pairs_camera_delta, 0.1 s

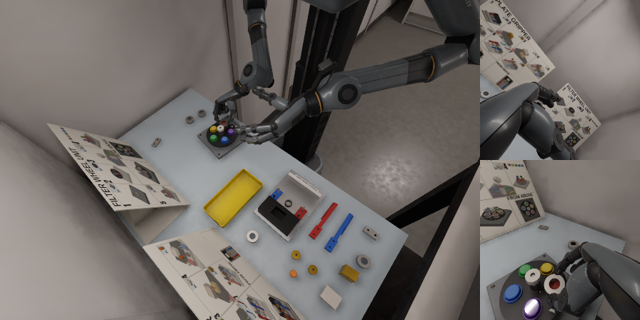R -66 -163 933, -8 89 45, -93 -23 30, 19, tips 17 22 123, 26 69 125, 6 45 64, -13 42 57. L 22 -119 555, -90 -26 34, 34 -92 19, 96, tips 17 13 122, 29 -106 123, 6 -107 125, -18 -107 121. Camera 1643, -6 -52 -85

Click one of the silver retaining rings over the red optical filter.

R: position x=+0 y=+3 z=+4 grip=-15 thumb thumb_x=+3 thumb_y=+17 thumb_z=-4 index index_x=-1 index_y=-17 index_z=-5 middle middle_x=+0 middle_y=+0 middle_z=+0 ring ring_x=+0 ring_y=-1 ring_z=+0
